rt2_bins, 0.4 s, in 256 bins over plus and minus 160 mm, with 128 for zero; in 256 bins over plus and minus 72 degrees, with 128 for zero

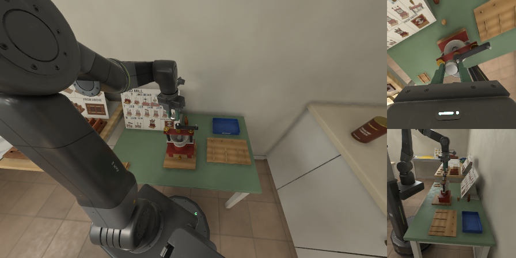R 167 -413 328, 1 0 -100, -100 -8 -1, 33. Base. Head -61 50. Camera -134 -69 776, 31 -56 -77, -88 -48 0

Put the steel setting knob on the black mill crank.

0 115 128 121 128 127 133 255 128 128 128 128 128
